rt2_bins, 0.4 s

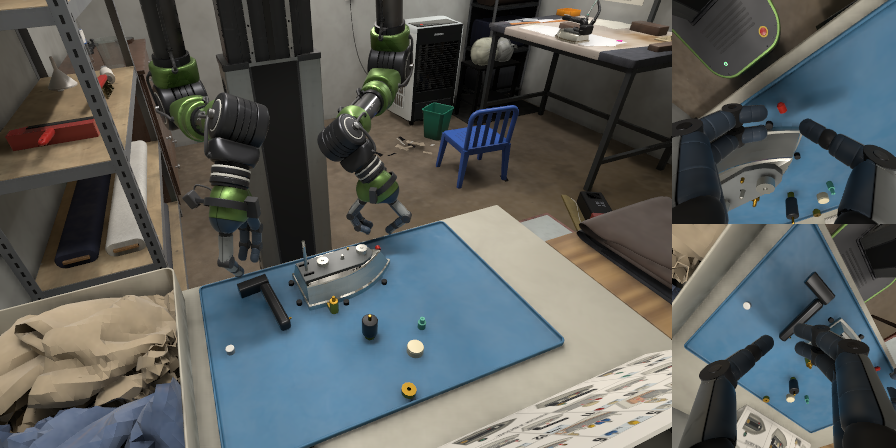R 416 -198 958, 0 -1 -100, -82 58 0, 22, tips 0 -20 146, 12 19 147, -12 19 147. L 316 112 855, 4 3 -100, 63 77 5, 31, tips 0 24 129, 12 -24 131, -12 -24 131. Base. Camera 975 -220 1419, -76 26 -59, 36 93 -4

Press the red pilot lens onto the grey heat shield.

0 128 128 128 128 128 128 210 128 128 128 128 128 128 128 128 128 128 128 128 128 128 128 217 128 123 126 128 132 127 128 132 128 128 128 128
